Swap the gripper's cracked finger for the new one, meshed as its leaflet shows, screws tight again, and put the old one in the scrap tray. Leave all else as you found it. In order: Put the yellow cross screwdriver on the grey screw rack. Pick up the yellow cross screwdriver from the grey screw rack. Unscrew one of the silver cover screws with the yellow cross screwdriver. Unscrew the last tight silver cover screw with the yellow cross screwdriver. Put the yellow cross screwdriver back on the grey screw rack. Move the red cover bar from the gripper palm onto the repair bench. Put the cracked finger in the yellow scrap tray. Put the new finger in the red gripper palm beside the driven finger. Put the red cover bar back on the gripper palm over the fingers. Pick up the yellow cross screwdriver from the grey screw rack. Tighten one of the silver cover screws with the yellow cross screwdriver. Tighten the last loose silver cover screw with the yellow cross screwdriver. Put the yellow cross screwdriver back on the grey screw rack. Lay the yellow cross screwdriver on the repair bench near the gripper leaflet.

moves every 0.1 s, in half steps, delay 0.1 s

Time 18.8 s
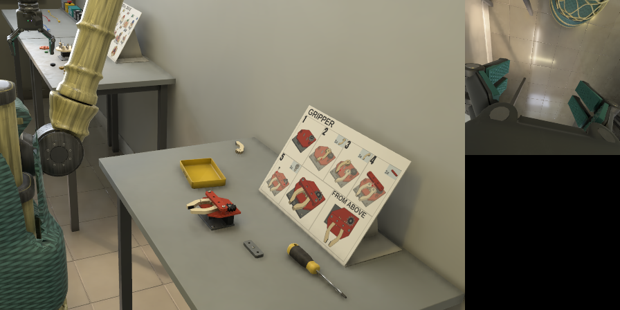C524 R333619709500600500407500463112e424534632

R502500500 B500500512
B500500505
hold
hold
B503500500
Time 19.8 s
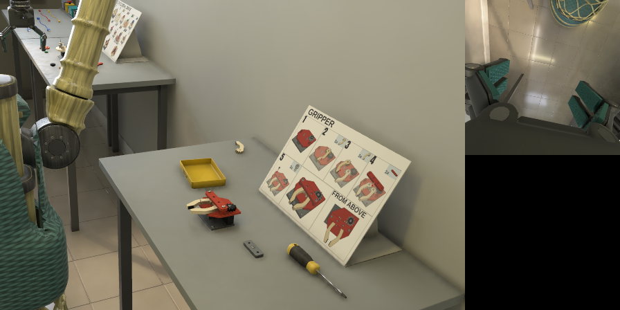C524 R325619717500600501408500460112e417534644

B559500499
B561500500
B560500500
B554500500
B546500500
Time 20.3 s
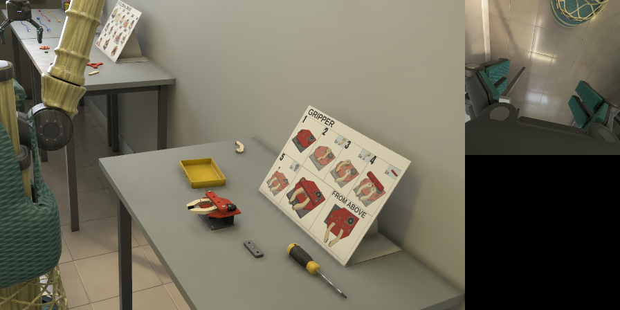C524 R311619749500600500408500460112e404534673

B535500500
B522500500
hold
B502500497
B500500492
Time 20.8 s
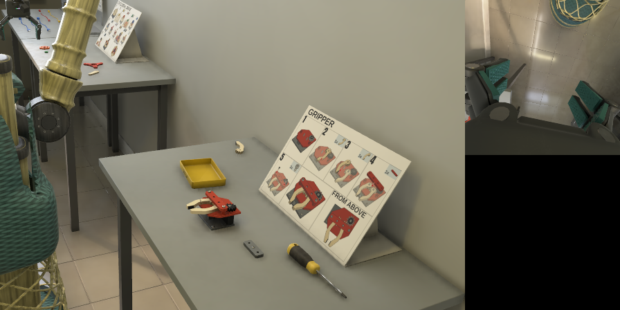C524 R306619761500600500408500460112e398534688

B500500486
B499500480
B499500474
R502498498 B499500468
B500500463
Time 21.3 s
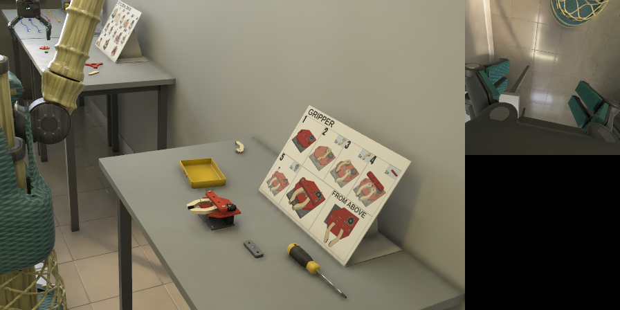C524 R317619762500600500406500467112e403534683

R502500500 B500500458
B500500453
B500500449
B500500444
B500500440
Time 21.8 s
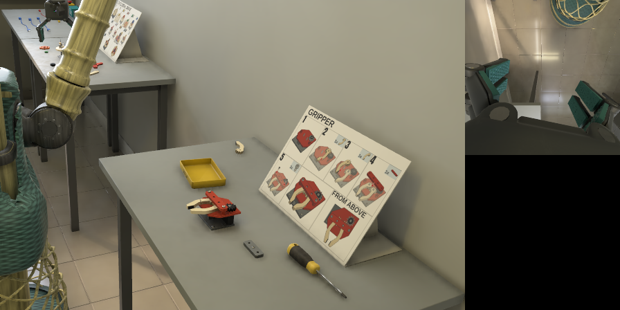C524 R342619761500600500402500482112e415534668

B500500436
B500500432
B500500428
R502500498 B500500425
B500500423
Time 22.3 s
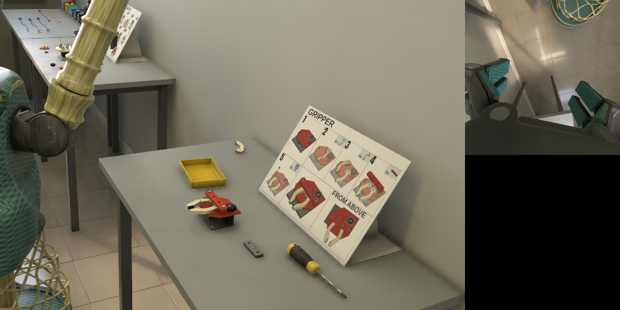C524 R385619749500600500400500509112e429534643

B500500421
R498498500 B500500419
B500500417
B500500416
B500500415
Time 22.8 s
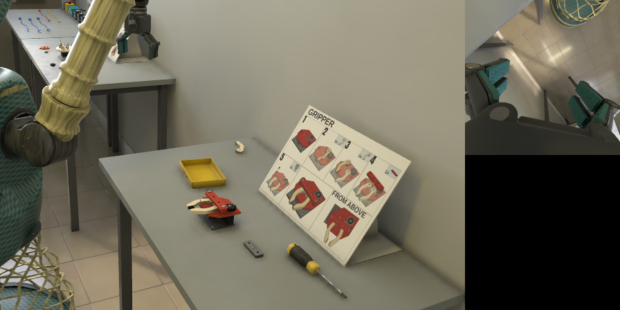C524 R427619723500600500408500539112e436534609

B500500415
B500500415
B500500415
B500500416
B500500417
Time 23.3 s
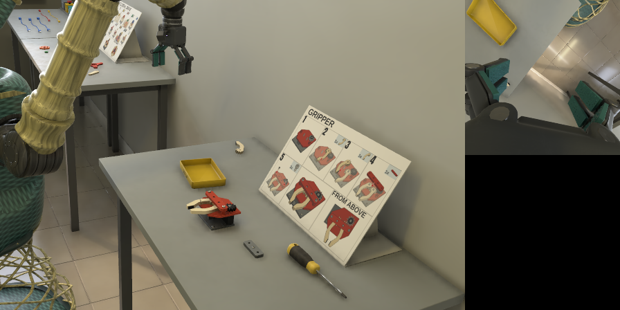C524 R460619683500600500425500567112e432534573

B500500419
B500500420
B500500422
B500500425
B500500429
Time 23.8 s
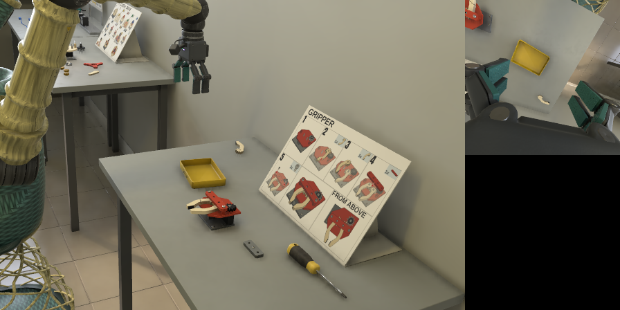C524 R478619638500600500449500586112e418534541

B500500432
B500500436
B500500439
B500500444
B500500448
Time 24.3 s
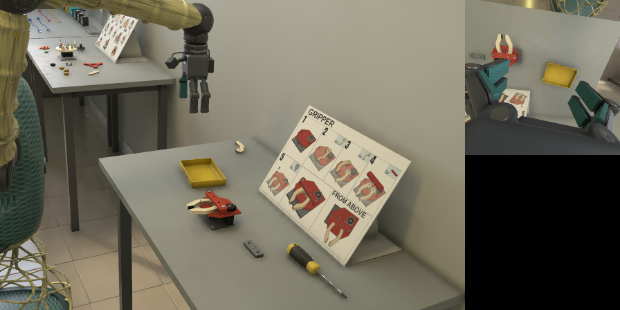C524 R482619599500600500472500596112e399534519

B500500453
R500500502 B500500458
R501500504 B500500463
B500500468
B500500473
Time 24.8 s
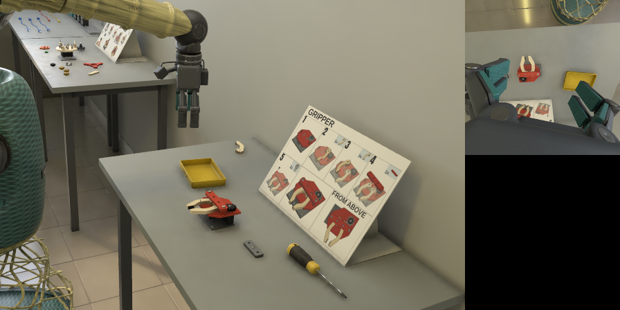C524 R479619573500600500488500599112e384534507

B500500479
R500500502 B500500485
R501500504 B500500491
hold
hold
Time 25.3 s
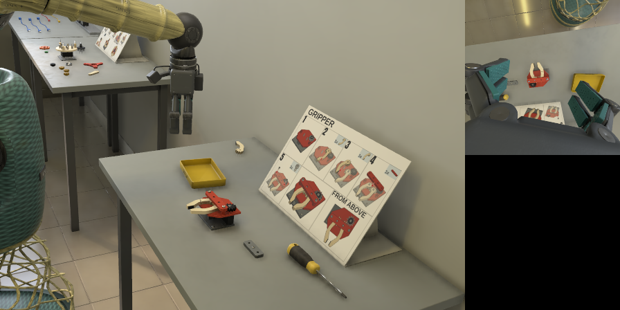C524 R477619564500600500494500600112e376534503

hold
R515510494500500500460
R534520485500502500460
R559536474498504498460
R576548464496508497469
